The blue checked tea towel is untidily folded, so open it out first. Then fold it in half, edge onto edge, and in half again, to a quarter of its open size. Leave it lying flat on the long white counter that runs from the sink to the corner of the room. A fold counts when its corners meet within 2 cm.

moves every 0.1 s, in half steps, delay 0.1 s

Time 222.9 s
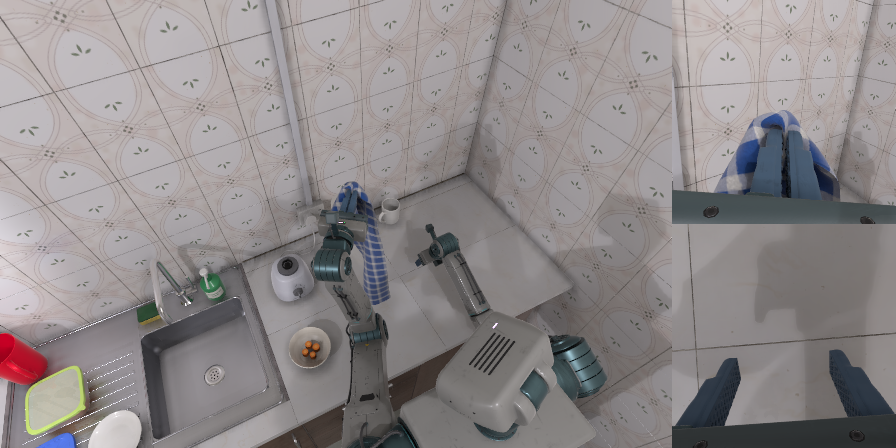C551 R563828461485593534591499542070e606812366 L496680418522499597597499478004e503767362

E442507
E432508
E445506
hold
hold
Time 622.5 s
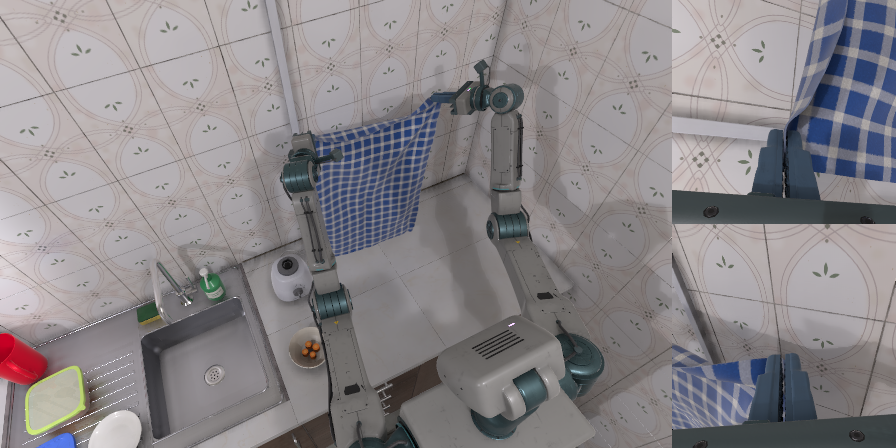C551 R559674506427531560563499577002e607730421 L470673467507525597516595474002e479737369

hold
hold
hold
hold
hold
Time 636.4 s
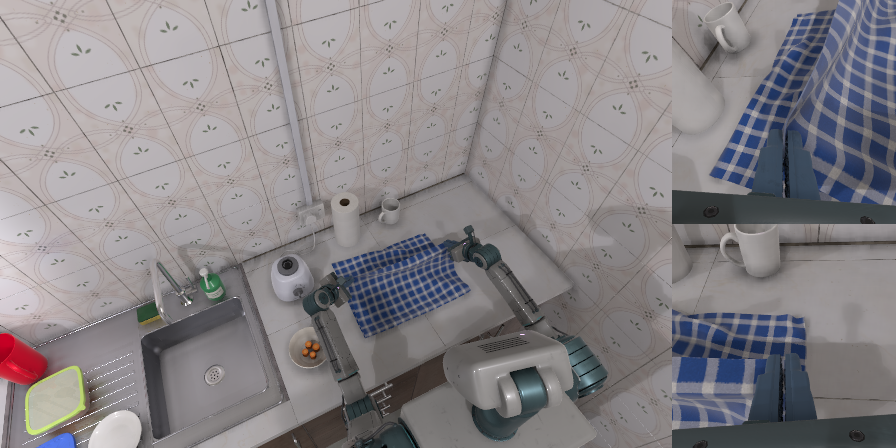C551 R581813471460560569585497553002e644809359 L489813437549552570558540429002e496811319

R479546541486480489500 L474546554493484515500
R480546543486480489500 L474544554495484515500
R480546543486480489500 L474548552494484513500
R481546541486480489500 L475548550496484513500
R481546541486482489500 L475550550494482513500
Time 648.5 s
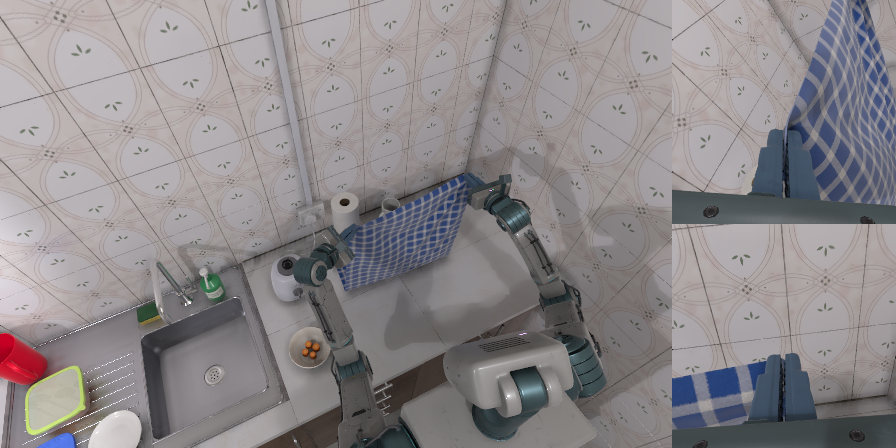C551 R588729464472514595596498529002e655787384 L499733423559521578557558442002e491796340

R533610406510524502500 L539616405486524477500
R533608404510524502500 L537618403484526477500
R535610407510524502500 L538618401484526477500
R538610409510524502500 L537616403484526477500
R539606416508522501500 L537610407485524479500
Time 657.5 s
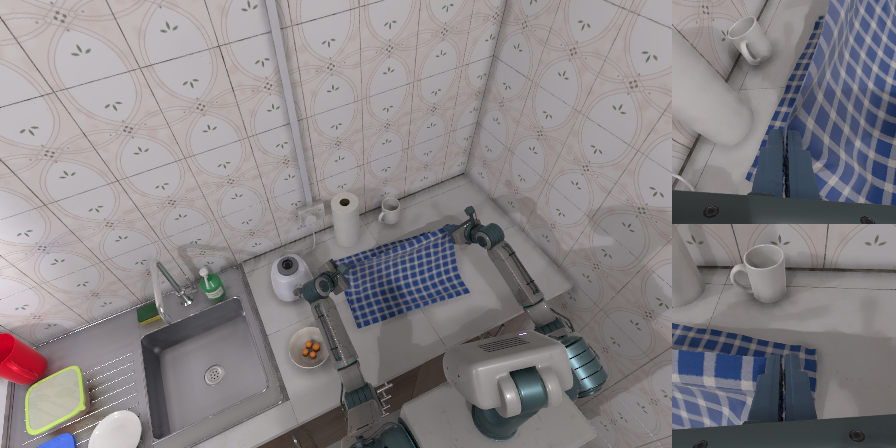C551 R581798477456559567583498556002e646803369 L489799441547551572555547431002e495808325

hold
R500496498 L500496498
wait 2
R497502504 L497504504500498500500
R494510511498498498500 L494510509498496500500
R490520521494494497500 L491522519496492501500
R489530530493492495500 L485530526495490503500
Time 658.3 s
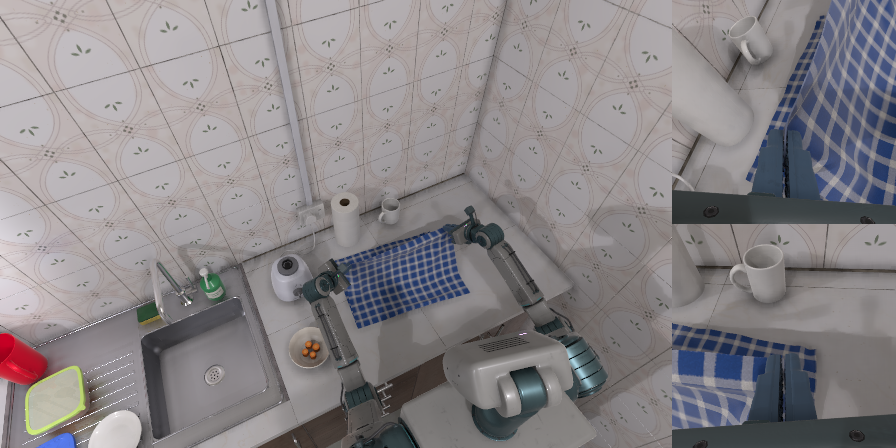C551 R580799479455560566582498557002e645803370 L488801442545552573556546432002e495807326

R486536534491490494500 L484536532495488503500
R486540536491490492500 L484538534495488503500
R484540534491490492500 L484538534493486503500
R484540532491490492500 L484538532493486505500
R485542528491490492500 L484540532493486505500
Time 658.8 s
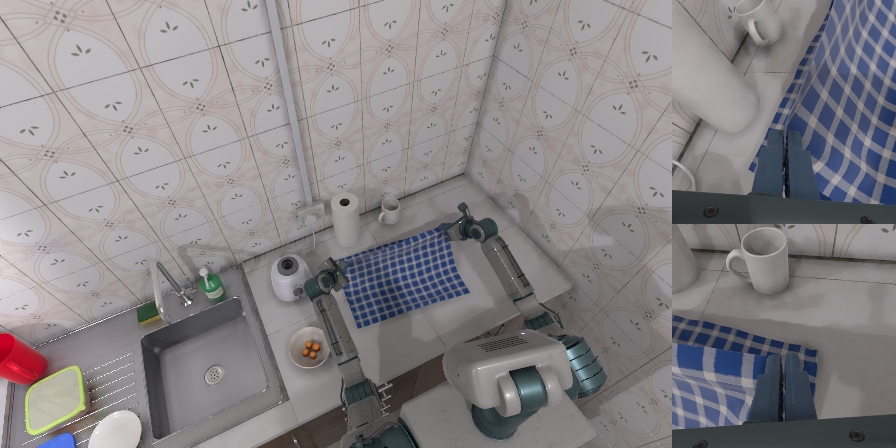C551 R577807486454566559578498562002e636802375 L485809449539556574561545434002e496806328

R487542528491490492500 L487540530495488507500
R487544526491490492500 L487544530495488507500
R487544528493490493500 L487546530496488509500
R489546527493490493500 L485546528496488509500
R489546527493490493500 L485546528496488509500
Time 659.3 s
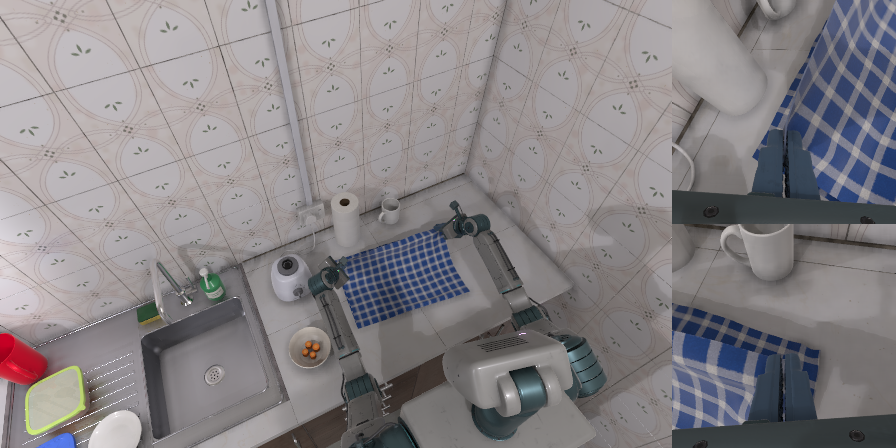C551 R575816492453571552574498568002e629801380 L483818456530560574564545438002e496804331

R492548525493490493500 L487544528496488509500
R492548525494490491500 L487546528494488509500
R492550521494490491500 L485546528494488509500
R493550519494490491500 L485546526494488509500
R493552519493490493500 L483546525496488509500
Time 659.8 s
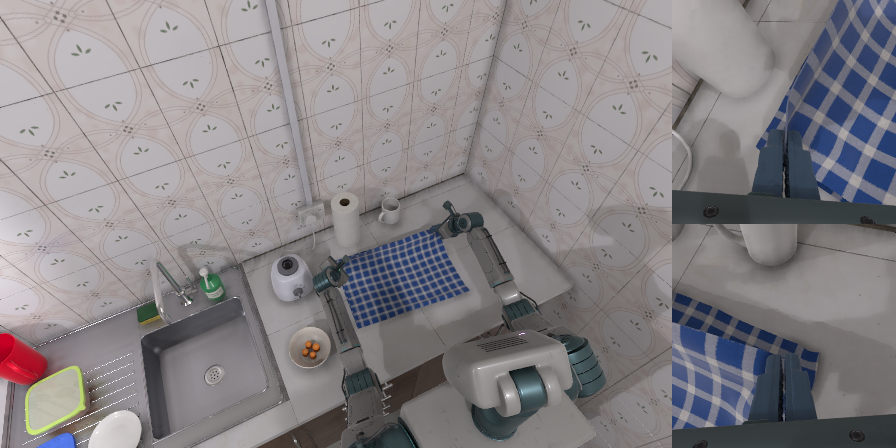C551 R573826497454576546569498572002e622798385 L480826461522564574565547441002e496801335

R495550519493490493500 L484544524496490509500
R495544515493492493500 L487540518496490509500
R496536511495492493500 L489532514497492508500
hold
R500510500 L494508501
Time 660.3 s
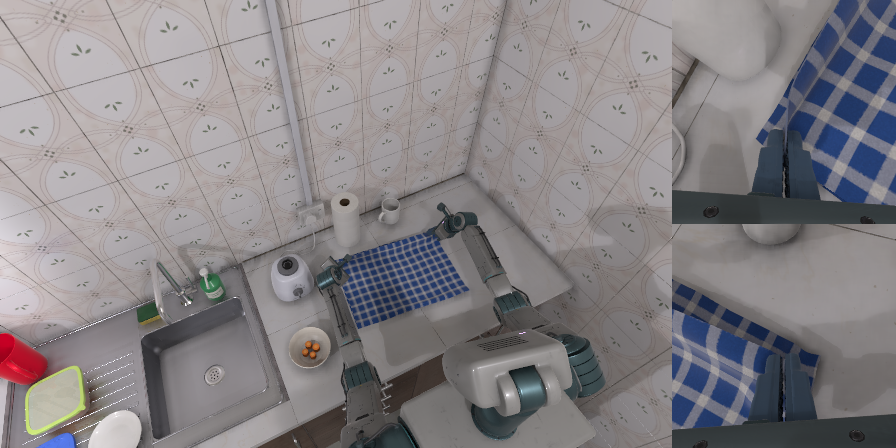C551 R572836501454580540564499577002e617795390 L478835466513567573566549443002e496798338

hold
hold
L496496497
hold
hold
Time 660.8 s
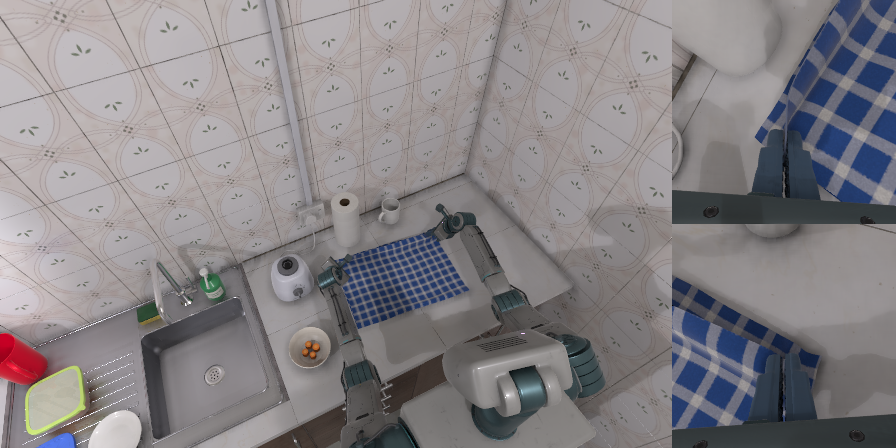C551 R572837500454580539564499577002e617795390 L478836466513567573566549443002e496798338

R502498500 L496500499498498500500
R504502503 L496504501496496501500
R503508505 L495508507492494501500
R505514507 L494514511488494500500
R505520509 L494516513486492500500
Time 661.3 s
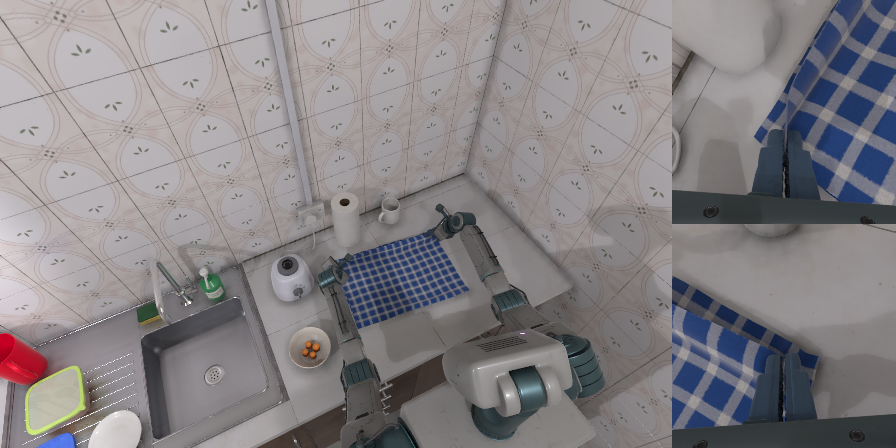C551 R572838501454580539564499577002e616794391 L478837467512569571567548443002e495796341

R505520509 L492520513486492500500
R503518507 L492516511488492500500
R505512507500500500514 L493512507490494500514
R507504505500500500508 L491502506492496501508
R511500508500500498520 L489496506496498501520
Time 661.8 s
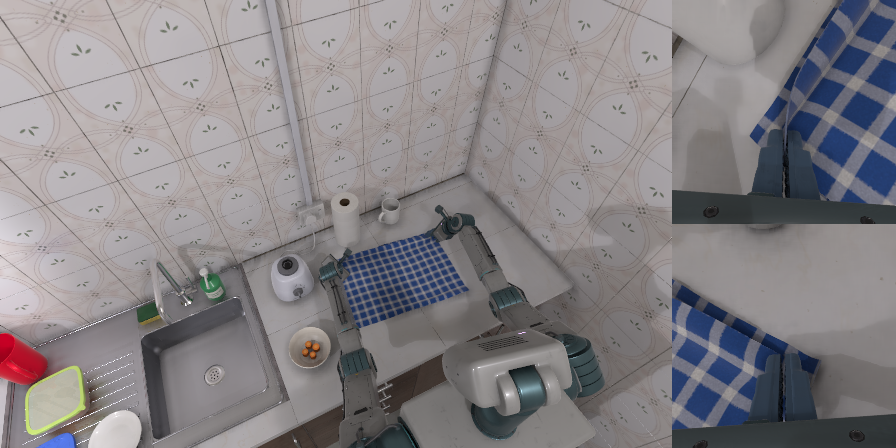C551 R572842503454580539564499577002e615792393 L477841470509575566570542442002e493790346

R512498510 L484492507
R514498513500502498534 L483490507500498502534
R512496512 L486486512
R512494512 L486486510
L489490506
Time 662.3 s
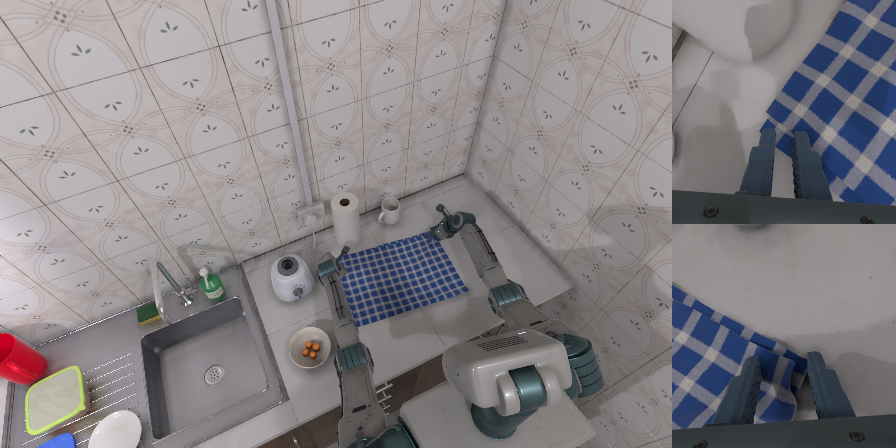C551 R575842506455580539564499577036e614790395 L475840472508576565570542442035e491787349

R506494501 L492490501
R507488493 L495484491
R510476488 L497474481
R518462479 L496458467
R526448470 L494444456
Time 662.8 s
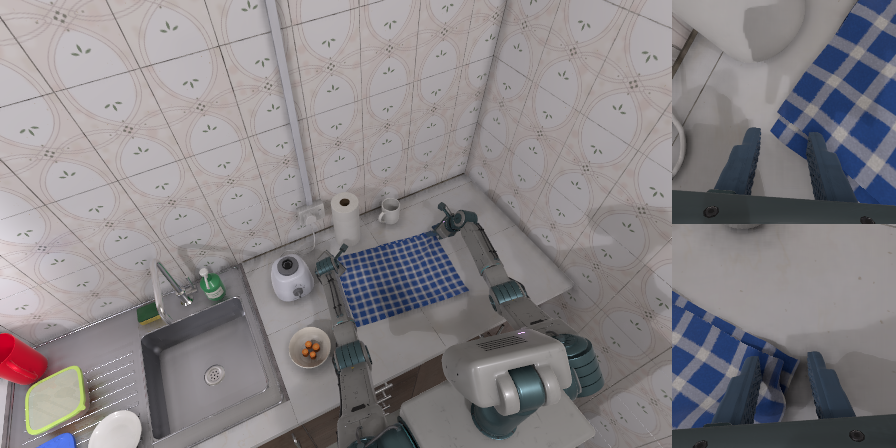C551 R577840506455580539564499577036e617790394 L473837472508576565570542442036e491788347

R533436465 L493430446
R537428462 L492420442
R537430464 L492422444
R532438469 L490432452
R520458479 L492454466
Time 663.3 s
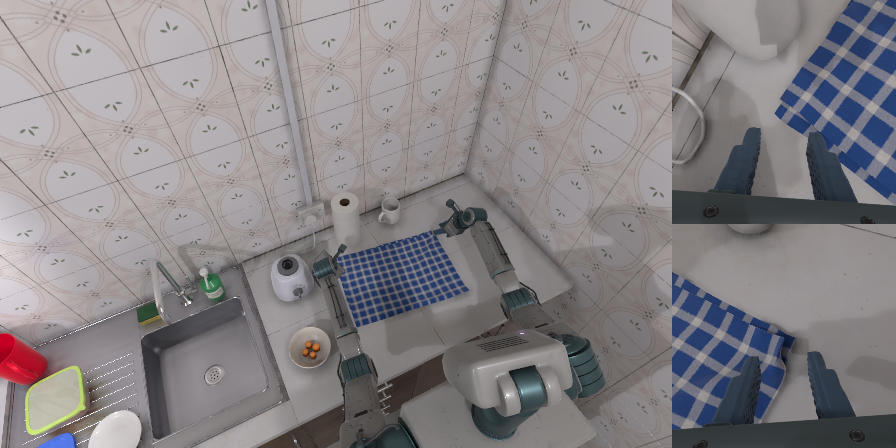C551 R584828500455580540564499576036e626794389 L472823462508576565570542443036e494796340

R510474488 L493472481
hold
hold
hold
hold
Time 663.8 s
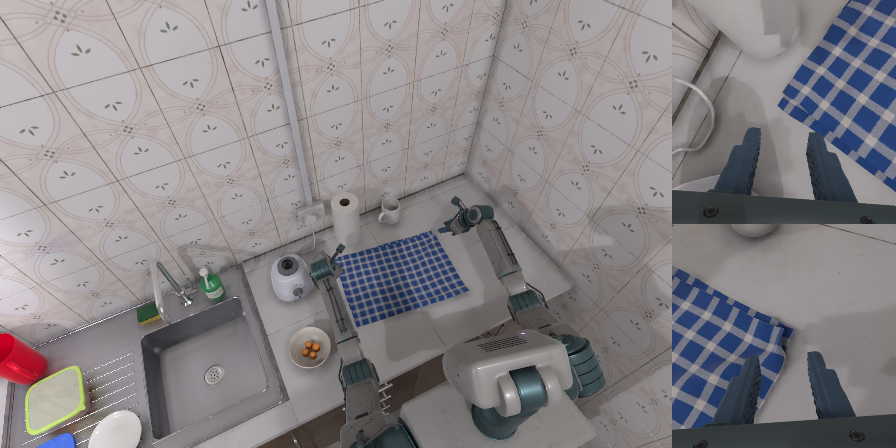C551 R585825499455580539564499577036e629794389 L471820460508576565570542442036e495797339

R498496500500502500497 L502496500501496496503
R495498505500504500493 L505496505499490492493
R492498511500510500500 L510498514500482486500
R491500515500514500488 L513500521499476482488
R491500517502516500500 L516504523500472480500
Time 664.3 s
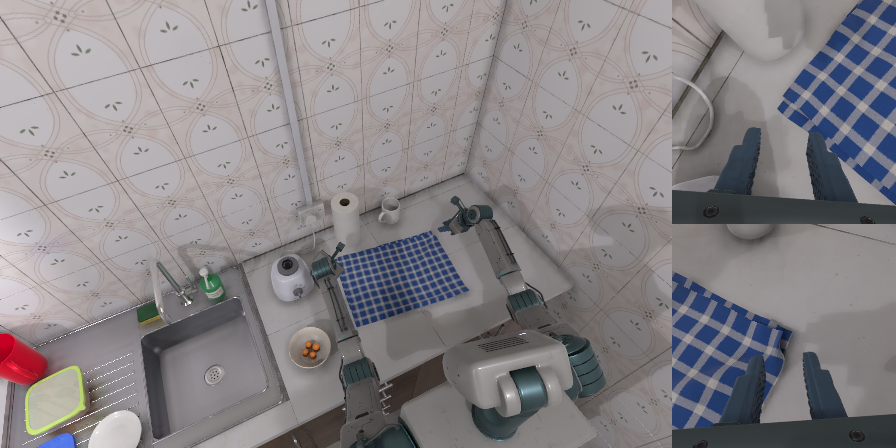C551 R584826500456580541567499574024e627793389 L472820461507575565576538448039e495796340

R489500518502516500495 L518504524500470478481
R487502518502518500500 L518506524500470478500
R487502516500518500496 L516506525500470478495
R487506516500518498500 L514512525500470478500
R489506516500518498495 L512516524500468478496
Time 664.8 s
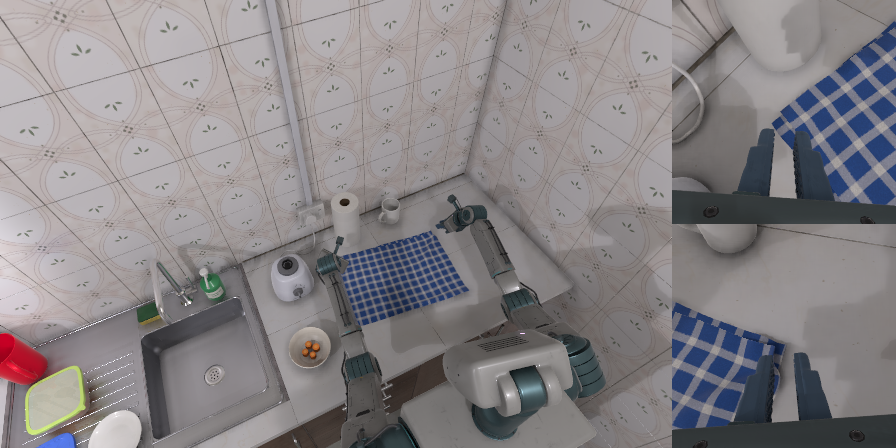C551 R582827504462580546576499565010e623793390 L476823467505575566591524466011e497793343

R487508516500518500500 L514520523500468478500
R487508516500518500500 L514520525500468478497
R487512514500518500500 L514522525500470480500
R487514514500518500490 L514524525500470480494
R488516512502516500500 L512528524500470478500
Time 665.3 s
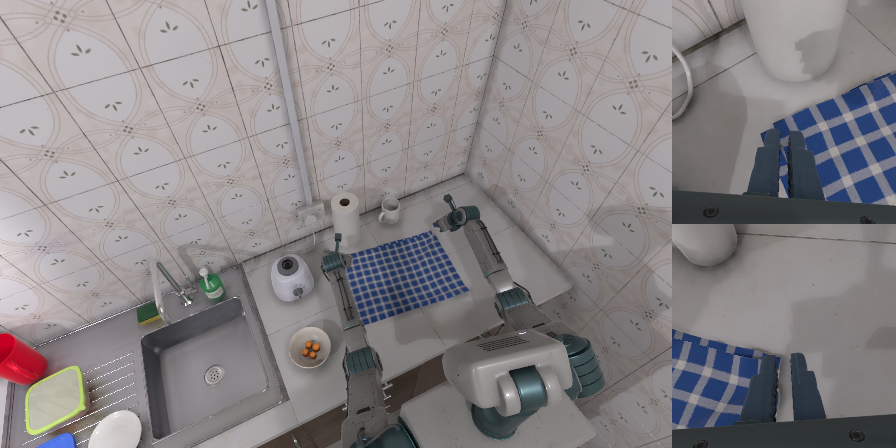C551 R580830508468580550583499555000e618793391 L479828473502574567599510486000e498790346

R486520512500516500500 L510528524502470478500
R486526510500514498500 L510536524501476482500
R486532510 L510542524500482488500
R486538508 L508544522
R489536504502502500500 L505542517
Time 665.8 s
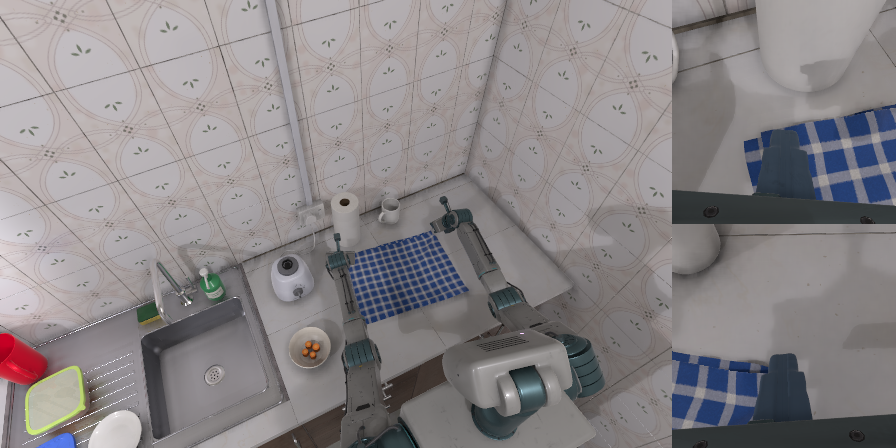C551 R577836510472580553587498549000e613793392 L481836478500574567600500500000e496784351

R494526501 L503528509
L500514502
hold
hold
hold
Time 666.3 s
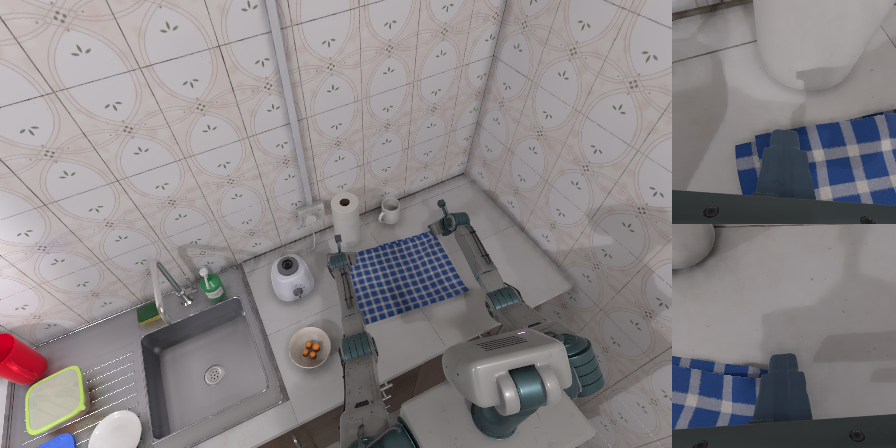C551 R577839511471580553587498549000e612793392 L481839479500574567600500500000e495781353

R498496498
hold
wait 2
R498494498
hold
hold
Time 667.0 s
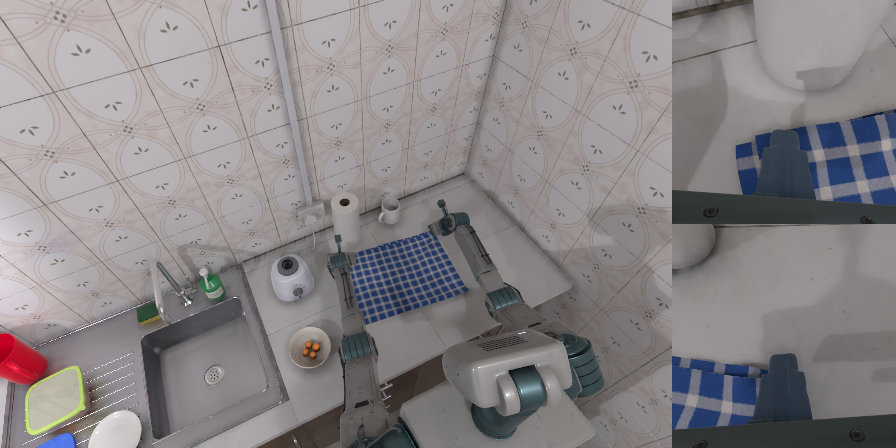C551 R577839511471580553587498549000e612793392 L481839479500574567600500500000e495781353

R498496498
R498500498 L501500496
R498502498 L501504494
R498508500 L499510494
R496512499 L499512494
R496516499 L497516493
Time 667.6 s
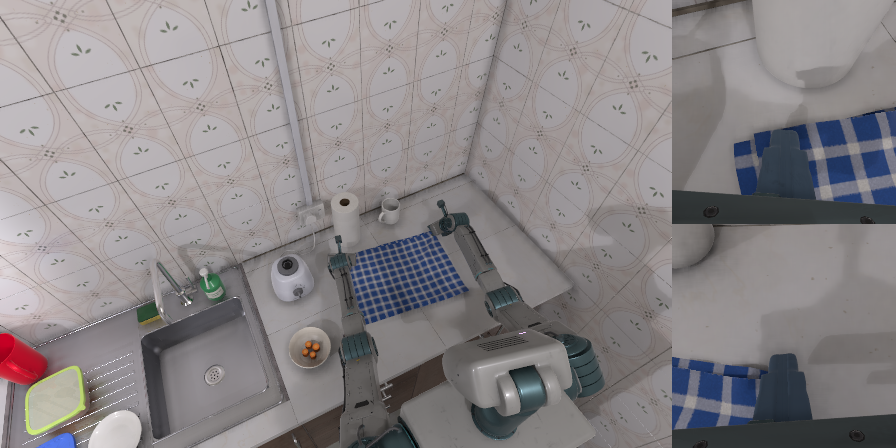C551 R576840511471580553587498549000e611792393 L481841479500574567600500500000e495781354

R496518499 L499514494
R496516499 L499514492
R498512500 L499508492
hold
hold
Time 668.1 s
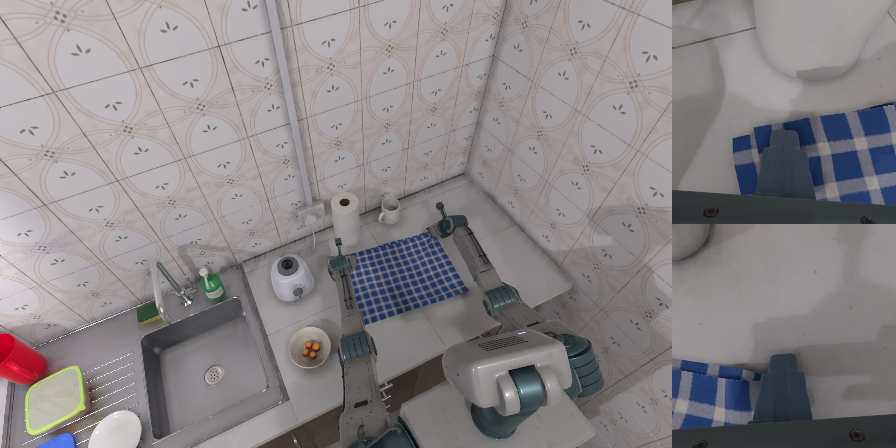C551 R576844512471580553587498549000e610792393 L481843478500574567600500500000e494781354

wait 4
L497500495
L495500495
L491500492
L489500492
L487500492
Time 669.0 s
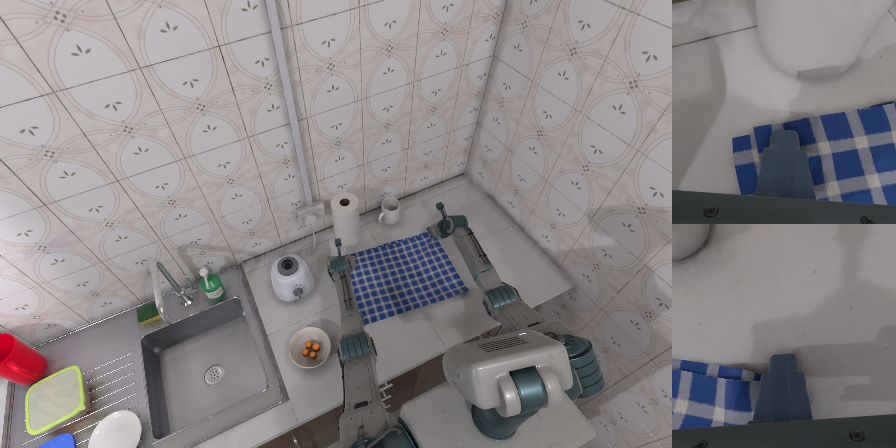C551 R576844512471580553587498549000e610792393 L480843478500574568600500500000e494781353

L487500492
L486500489
L486500489
L484500489
L485500491
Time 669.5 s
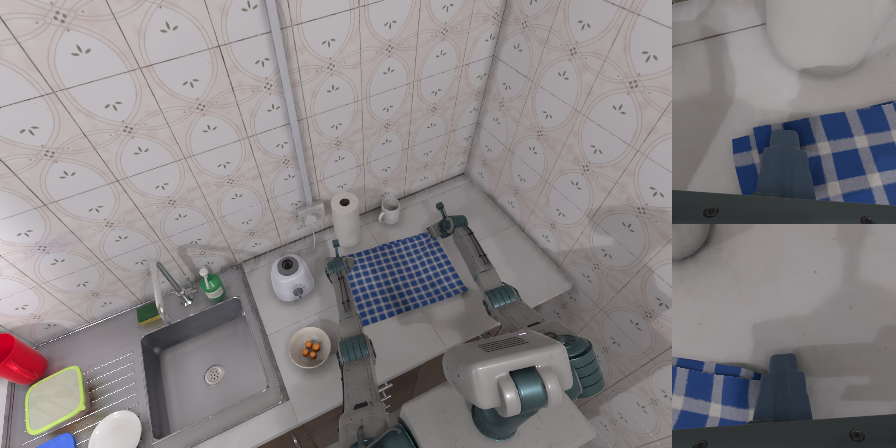C551 R576844512471580553587498549000e610792393 L478843477500574567600500500000e493783352

L485500491
L489500494
L491500494
hold
hold
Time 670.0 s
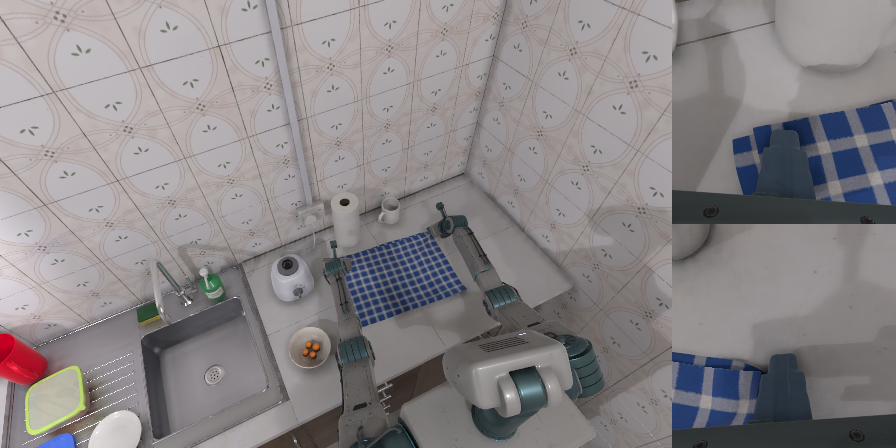C551 R576844512471580553587498549000e610792393 L476843476500574568600500500000e492783352

hold
R501492496
R501486496
R501476492
R500470488
R501472484
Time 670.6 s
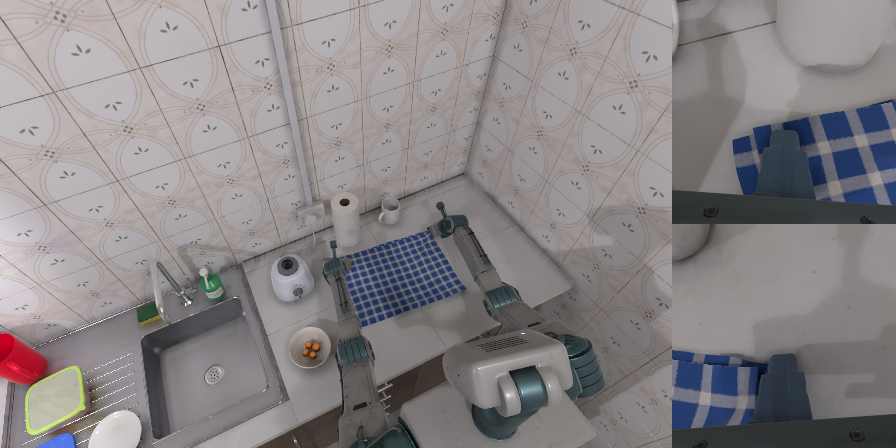C551 R576842511471580553587498549000e611793393 L476843476500574567600500500000e492783351

R500478480
R499486473
R495490469
R494492464
R494494466
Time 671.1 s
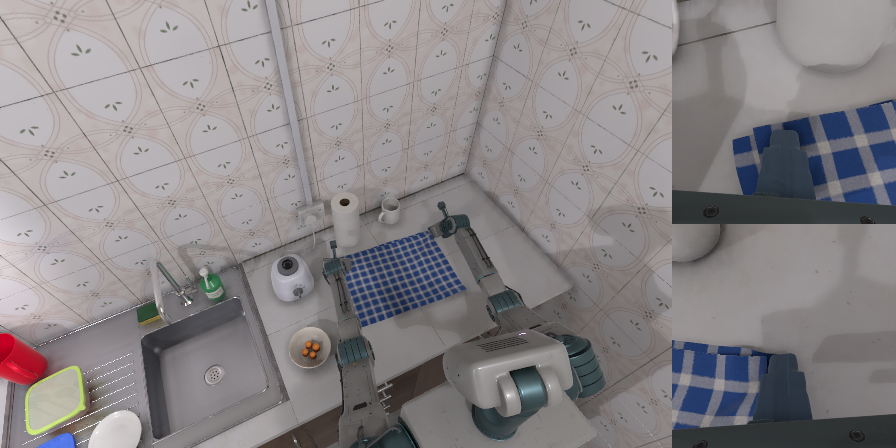C551 R576839507472580553587498549000e613797388 L476843476500574567600500500000e492783351

R493498472
R493504481
R494514489
R495522493
R497526495
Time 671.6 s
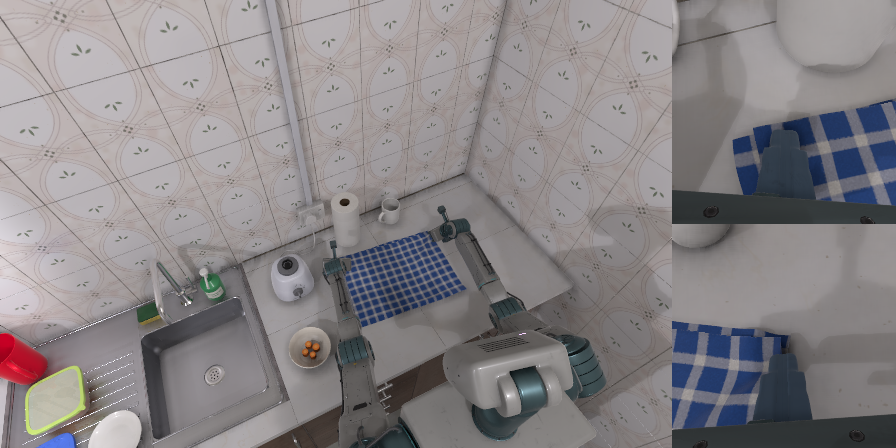C551 R575841503471580553587498549000e614799385 L476843476500574568600500500000e492783351

R496522497
R496514497
hold
hold
hold
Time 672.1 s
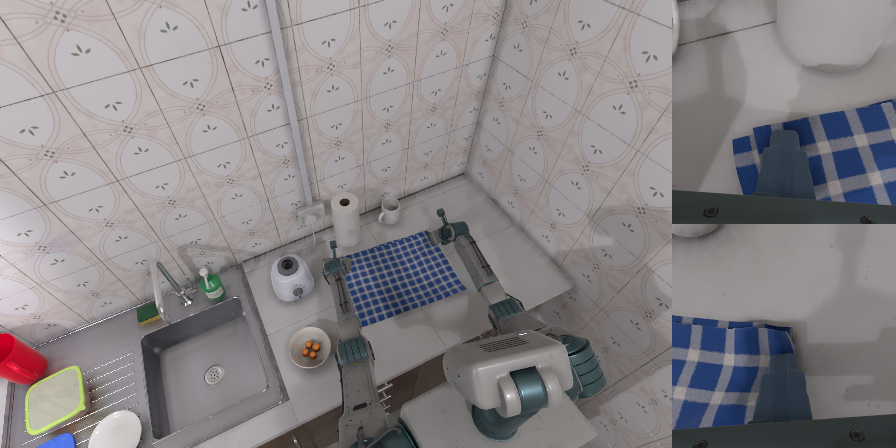C551 R575843503471579554587498549000e614799385 L476843476500574568600500500000e492783352

R498504498498500500500 L496500497
L495500495
L491500494
L489500494
L487500494
L487500494
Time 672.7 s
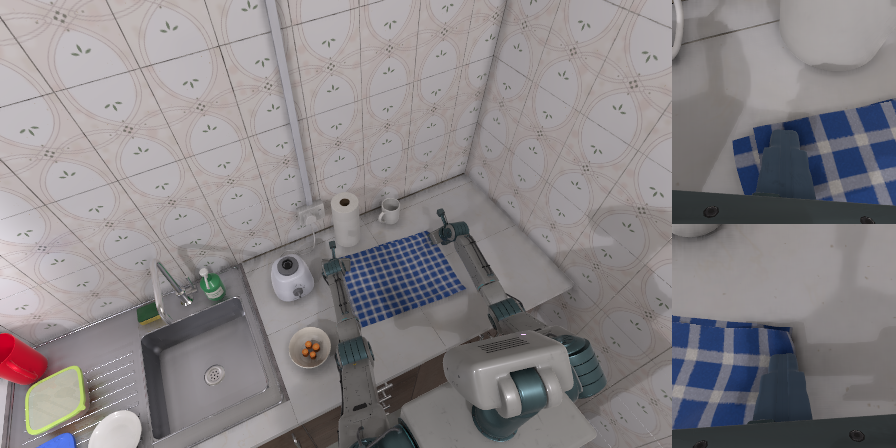C551 R575843503471580553587498549000e614799385 L474843476500574567600500500000e492784351

L487500496
L487500496
L489500496
L491500496
L492500497
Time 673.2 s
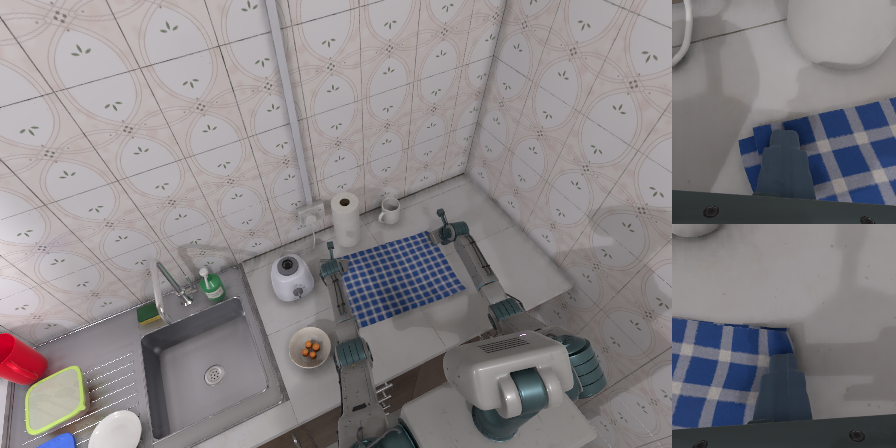C551 R575843503471580553587498549000e614799385 L473843475500574567600500500000e491784351

hold
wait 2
L494500497
hold
L491500496
L491500496
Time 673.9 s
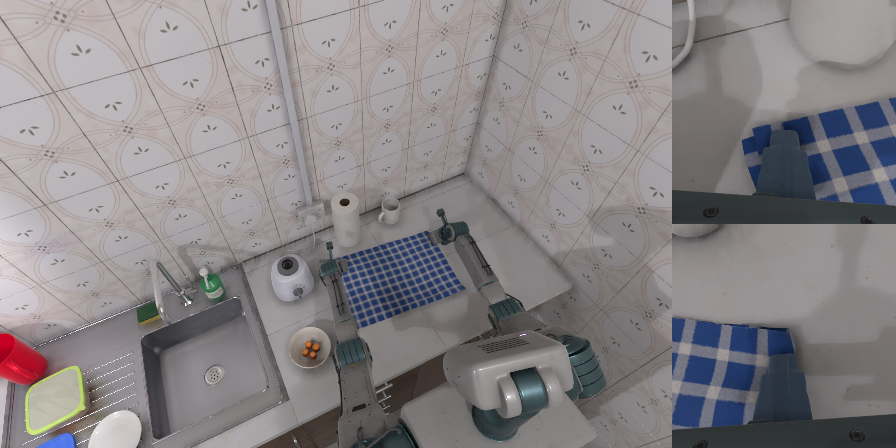C551 R575843503471580553587499549000e614799385 L472843475500574567600500500000e490784351

L489500496
L489500494
L489500494
L489500494
hold
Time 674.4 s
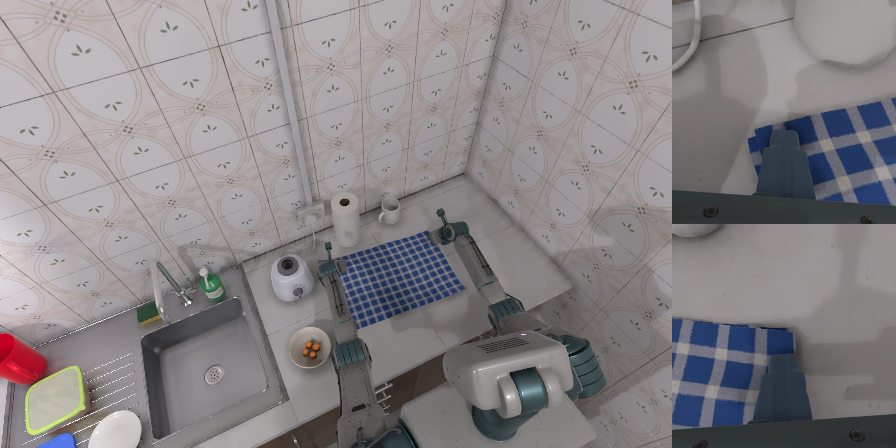C551 R575843503471580553587499549000e614799385 L471843474500574567600500500000e490784350

hold
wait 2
R500494498 L496492497
R500484498 L496484497
R501470496 L499470496500498498500
R501454494500502502500 L501458492501498496500
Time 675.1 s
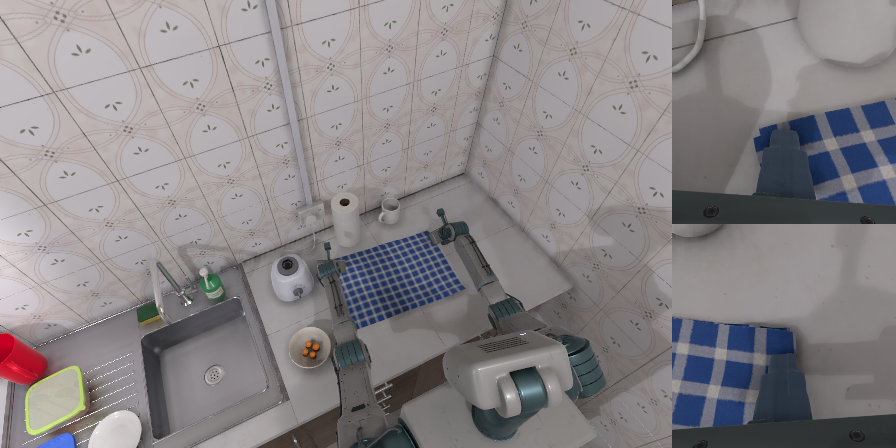C551 R575842503471580553587499549000e614799385 L470842474500574567600500500000e490785350

R502446490499502506500 L507450485501496494500
R504444487497502508500 L510448475499496492500
R507448483496502509500 L514448466500494490500
R512454480496504509500 L517452460500494488500
R514464478496502509500 L518456458500494490500
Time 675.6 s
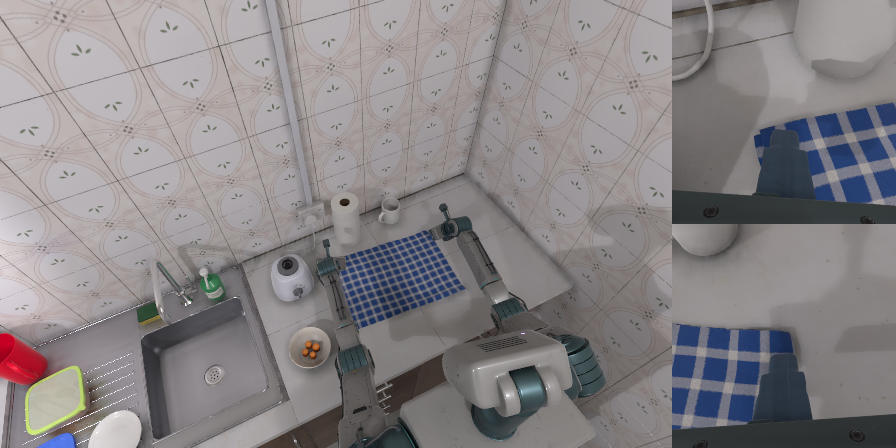C551 R576834501469580552588503548000e618799385 L472834471501574567600495503000e493791345

R512474480499502508500 L515464462499496492500
R509484485 L511476472
R504490491
L501494492
hold
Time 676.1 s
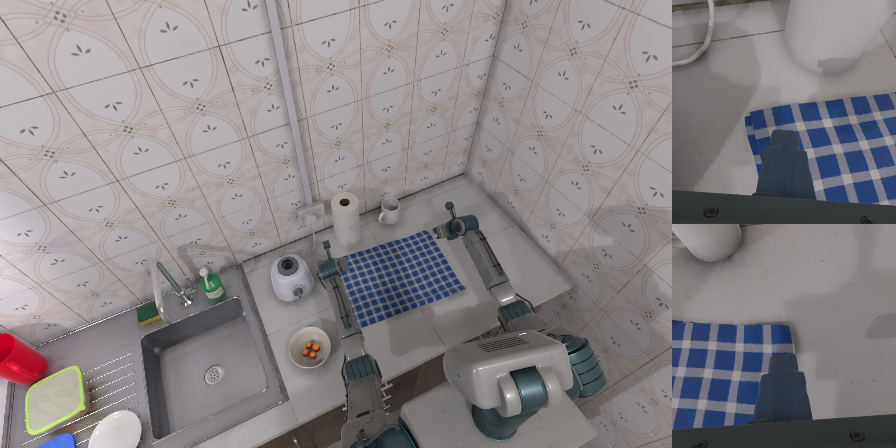C551 R578830498466579552588507547000e621800383 L474829466503574567599491505000e497795341

hold
hold
hold
hold
hold
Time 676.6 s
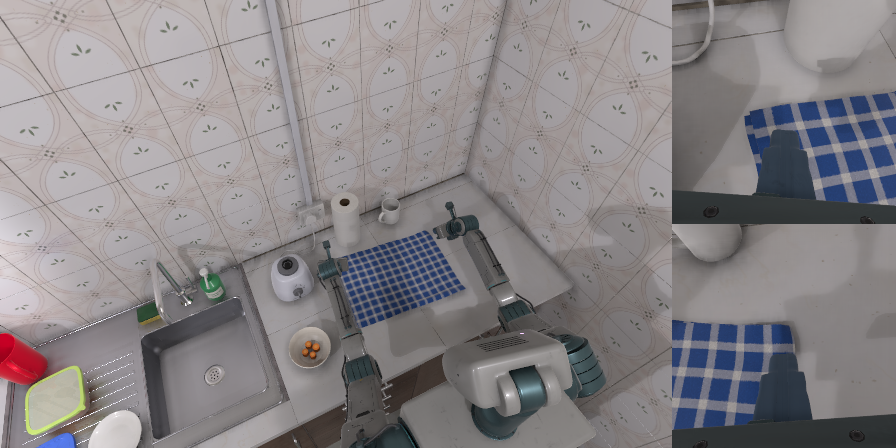C551 R578830498466579552588507547000e621800383 L474829466503574567599491505000e497795341

R500498498
hold
hold
R501496496
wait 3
R498494489495504505500 L499492492501498494500
R499490482492508513500 L500488486500494486500
R499486471486514522500 L500480476500490476500
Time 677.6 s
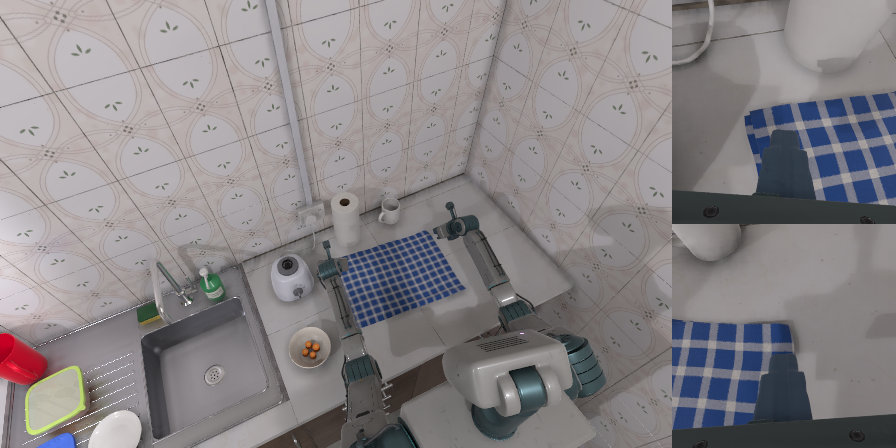C551 R578830498466579551589510545000e622800383 L474828465504574567599489506000e496795341

R500482464481518527500 L502476468498488467500
R501480460478520533500 L503474462499488461500
R501480460476522534500 L505476460499486459500
R499484459474522534500 L503482460497484459500
R499486459474522532500 L503488458495482459500
